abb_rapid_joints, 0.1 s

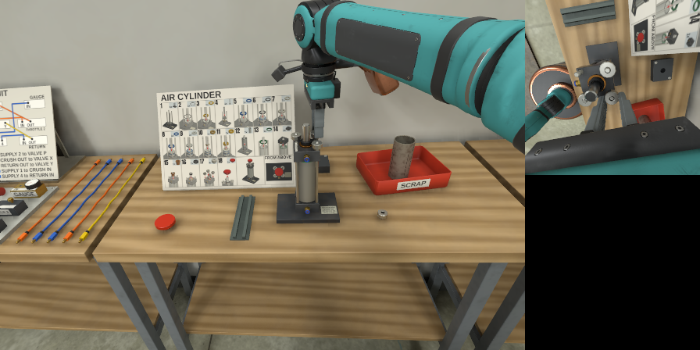R joints -11 -5 93 0 92 110, 596 105 226, 0 0 -100, 99 -16 0, 22. Base. Camera -18 317 539, 83 -10 -56, -17 -98 -9
MoveAbsJ [-11.2,-4.7,92.6,-0.1,91.8,110.3], vmax, fine, tool0;
g_MoveTo 22.2;
Set_base [0.0,0.0,0.0];

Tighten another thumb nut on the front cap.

MoveAbsJ [-11.1,-4.6,92.5,0.1,91.9,112.7], vmax, fine, tool0;
g_MoveTo 12.4;
Set_base [0.1,0.0,0.0];
